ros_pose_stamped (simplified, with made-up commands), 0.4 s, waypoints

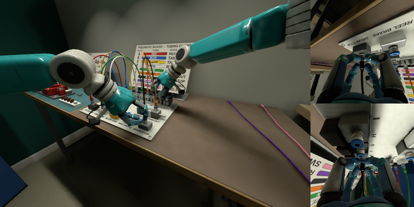R 676 -6 74, 36 53 -77, -29 84 45, 19, tips 0 -15 122, 15 0 122, 0 17 122, -17 0 122. L 468 48 59, 32 -56 -77, 34 82 -45, 21, tips 0 17 122, 14 0 121, 0 -17 122, -17 0 122. Base. Head 0 25. Camera 168 0 248, 91 0 -42, 0 -100 0
right_pose: {position: {x: 0.6756, y: -0.0061, z: 0.0745}, orientation: {x: -0.091, y: 0.936, z: 0.263, w: 0.217}}
right_gripper: {position: 0.0192}
right_thumb: {thumb_x: 0.0000, thumb_y: -0.0154, thumb_z: 0.1220}
right_index: {index_x: 0.0148, index_y: 0.0000, index_z: 0.1217}
right_middle: {middle_x: 0.0000, middle_y: 0.0172, middle_z: 0.1221}
right_ring: {ring_x: -0.0172, ring_y: 0.0000, ring_z: 0.1221}
left_pose: {position: {x: 0.4682, y: 0.0483, z: 0.0588}, orientation: {x: 0.122, y: 0.932, z: -0.271, w: 0.208}}
left_gripper: {position: 0.0209}
left_thumb: {thumb_x: 0.0000, thumb_y: 0.0170, thumb_z: 0.1223}
left_index: {index_x: 0.0137, index_y: 0.0000, index_z: 0.1214}
left_middle: {middle_x: 0.0000, middle_y: -0.0173, middle_z: 0.1219}
left_ring: {ring_x: -0.0173, ring_y: 0.0000, ring_z: 0.1219}
base: {forward: 0.0000, left: 0.0000, turn_left: 0.000}
head: {pan: -0.001, tilt: 0.438}

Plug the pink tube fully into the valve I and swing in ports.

right_pose: {position: {x: 0.6756, y: -0.0070, z: 0.0770}, orientation: {x: -0.091, y: 0.936, z: 0.263, w: 0.217}}
right_gripper: {position: 0.0330}
right_thumb: {thumb_x: 0.0000, thumb_y: -0.0220, thumb_z: 0.1232}
right_index: {index_x: 0.0226, index_y: 0.0000, index_z: 0.1231}
right_middle: {middle_x: 0.0000, middle_y: 0.0230, middle_z: 0.1233}
right_ring: {ring_x: -0.0233, ring_y: 0.0000, ring_z: 0.1235}
left_pose: {position: {x: 0.4683, y: 0.0487, z: 0.0611}, orientation: {x: 0.122, y: 0.932, z: -0.271, w: 0.208}}
left_gripper: {position: 0.0328}
left_thumb: {thumb_x: 0.0000, thumb_y: 0.0230, thumb_z: 0.1235}
left_index: {index_x: 0.0230, index_y: 0.0000, index_z: 0.1234}
left_middle: {middle_x: 0.0000, middle_y: -0.0233, middle_z: 0.1234}
left_ring: {ring_x: -0.0234, ring_y: 0.0000, ring_z: 0.1235}
base: {forward: -0.0002, left: 0.0000, turn_left: 0.000}
